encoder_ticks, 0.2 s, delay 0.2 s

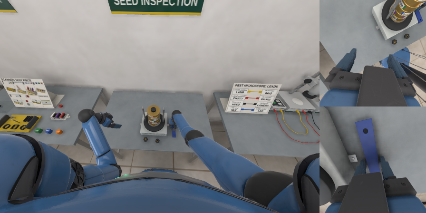R joints -14 32 30 0 -62 11, 552 -101 775, 0 0 -100, 5 -100 0, 44. L joints 33 2 118 25 -111 -60, 441 347 1035, 33 -26 -91, -61 -79 0, 94. Torso joints 804. Base. Camera 104 5 1720, 58 4 -81, 6 -100 0
1894,2411,2393,2052,1338,2170,44,2428,2075,3396,2333,790,1367,94,804,0,0,2048

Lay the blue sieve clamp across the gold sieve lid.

1895,2421,2369,2052,1353,2169,4,2428,2075,3395,2334,790,1366,94,804,0,0,2048
